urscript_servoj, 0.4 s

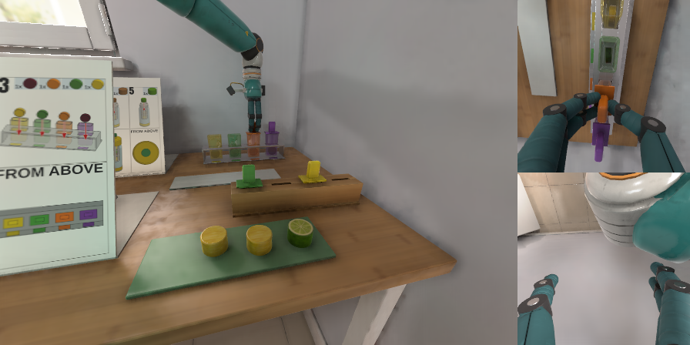R joints 161 -4 48 135 22 103 -7, 132 -310 431, 21 -9 -97, 44 90 1, 126, tips 0 -75 146, 12 74 147, -12 74 147. L joints 112 86 -112 59 -60 75 53, 526 570 114, -2 -4 -100, 44 90 -4, 7, tips 0 12 145, 12 -12 146, -12 -13 146. Torso joints 411. Base. Head 52 24. Camera 157 72 214, 57 72 -41, 78 -62 0
servoj([2.8077, -0.0686, 0.8438, 2.3559, 0.3856, 1.7944, -0.1165]) # right
rq_move(0) # right
set_thumb([0.000, -0.075, 0.146]) # right
set_index([0.012, 0.074, 0.147]) # right
set_middle([-0.012, 0.074, 0.147]) # right
servoj([1.9489, 1.5051, -1.9507, 1.0295, -1.0420, 1.3040, 0.9237]) # left
rq_move(240) # left
set_thumb([0.000, 0.012, 0.145]) # left
set_index([0.012, -0.012, 0.146]) # left
set_middle([-0.012, -0.013, 0.146]) # left
set_torso([0.411])
set_base([0.000, 0.000, 0.0000])
set_head([0.9002, 0.4184])

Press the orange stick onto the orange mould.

servoj([2.8066, -0.0698, 0.8437, 2.3557, 0.3859, 1.7955, -0.1159]) # right
servoj([1.9420, 1.4996, -1.9495, 1.0214, -1.0360, 1.3041, 0.9191]) # left
set_thumb([0.000, 0.013, 0.145]) # left
set_index([0.012, -0.013, 0.146]) # left
set_base([0.000, 0.000, -0.0002])
